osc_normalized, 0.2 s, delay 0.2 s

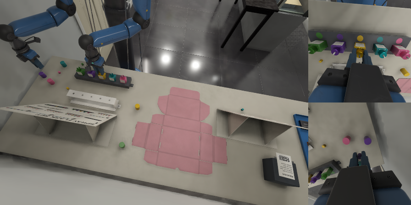R 364 -359 114, 0 1 -100, -25 -97 -1, 13. L 311 -2 94, 0 0 -100, 11 99 0, 22. Base. Camera 813 396 827, -44 -3 -90, -18 98 6

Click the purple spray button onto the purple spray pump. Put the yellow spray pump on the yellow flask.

[0.000, 0.000, 0.000, 0.000, 0.000, 0.000, 0.85, 0.000, 0.000, 0.000, 0.000, 0.000, 0.000, 0.33, 0.000, 0.000, 0.000]
